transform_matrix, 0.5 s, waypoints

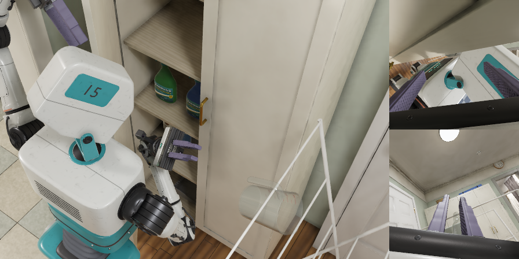R 258 -233 1266, -14 -77 62, -86 -21 -46, 23. L 215 120 1536, -8 -68 -73, -31 -67 67, 128. Camera -416 -673 2370, 53 34 -78, 57 -82 2
right matrix: -0.485 -0.863 -0.142 0.258 0.604 -0.213 -0.768 -0.233 0.633 -0.458 0.624 1.266; gripper: 0.023
left matrix: 0.946 -0.314 -0.078 0.215 -0.279 -0.674 -0.684 0.120 0.162 0.669 -0.725 1.536; gripper: 0.128

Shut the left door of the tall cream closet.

right matrix: -0.602 -0.789 -0.122 0.243 0.762 -0.522 -0.382 -0.112 0.238 -0.323 0.916 1.252; gripper: 0.000
